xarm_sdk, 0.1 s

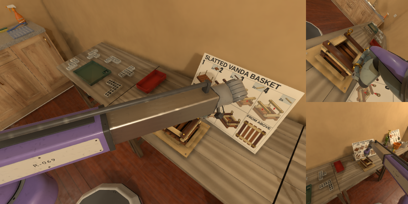R 670 -345 878, 0 0 -100, 2 100 0, 0, tips 18 38 104, 19 57 103, 6 37 86, -8 31 79, -18 33 71. Base. Camera 228 -480 1485, 51 45 -73, 54 -83 -14
arm.set_servo_cartesian([669.6, -345.2, 877.8, 179.8, 0.1, 179.1])
arm.set_gripper_position(0)
arm.move_thumb(17.6, 38.4, 104.1)
arm.move_index(19.1, 57.2, 103.3)
arm.move_middle(6.4, 36.7, 86.4)
arm.move_ring(-8.5, 31.2, 78.5)
arm.move_little(-18.4, 32.6, 70.8)
base.move(0.0, 0.0, 0.0)

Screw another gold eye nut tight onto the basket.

arm.set_servo_cartesian([669.3, -346.1, 877.5, 180.3, -0.1, 160.1])
arm.move_thumb(17.7, 38.1, 104.5)
arm.move_index(18.8, 57.3, 103.2)
arm.move_middle(5.6, 36.3, 86.9)
arm.move_ring(-8.5, 31.0, 77.3)
arm.move_little(-18.1, 32.9, 71.2)
base.move(0.1, -0.1, 0.0)
